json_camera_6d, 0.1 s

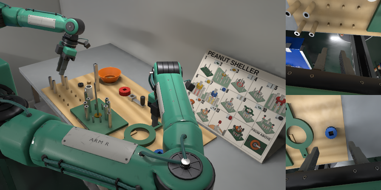R 66 113 880, -1 84 54, 62 43 -65, 70. L -372 -110 1202, -38 88 29, 52 46 -72, 29. Camera 723, 1 -84 -54
{"right": {"position": [0.066, 0.113, 0.880], "rotation": [0.785, -0.327, 0.527, 0.620, 0.434, -0.654], "gripper": 0.070}, "left": {"position": [-0.372, -0.110, 1.202], "rotation": [0.767, 0.121, 0.630, 0.518, 0.463, -0.720], "gripper": 0.029}}

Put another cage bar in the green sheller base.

{"right": {"position": [0.066, 0.114, 0.881], "rotation": [0.784, -0.327, 0.527, 0.620, 0.433, -0.654], "gripper": 0.070}, "left": {"position": [-0.403, -0.123, 1.226], "rotation": [0.806, 0.164, 0.569, 0.433, 0.493, -0.755], "gripper": 0.032}}
